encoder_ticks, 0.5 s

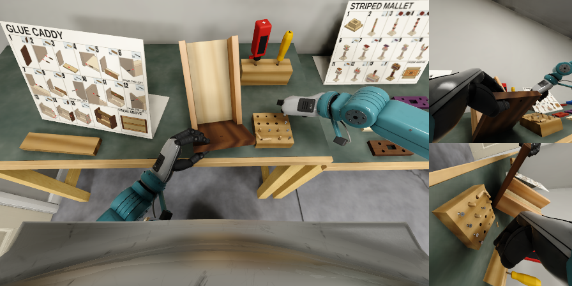R joints 41 61 -58 111 56 -30 -48, 508 -234 886, 63 -10 -77, 15 99 0, 0, tips 21 44 80, 17 48 124, 6 44 75. L joints -16 25 -30 119 -4 13 49, 345 27 932, 44 -83 -35, -67 -4 -74, 11, tips 15 -35 124, 20 -61 125, 4 -61 124. Torso joints 328. Base. Head 0 62. Camera 125 0 1364, 47 0 -88, 0 -100 0
2516,2745,1391,3306,2688,1712,1504,0,21,44,80,17,48,124,6,44,75,1866,2334,1704,3397,1997,2200,2601,11,15,-35,124,20,-61,125,4,-61,124,328,0,0,2048,2048,2755

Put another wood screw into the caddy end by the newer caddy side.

2517,2745,1391,3306,2689,1712,1503,0,21,45,80,17,48,125,6,43,75,1894,2351,1699,3438,2028,2106,2639,0,21,-76,99,20,-30,109,5,-47,118,328,0,0,2048,2049,2754
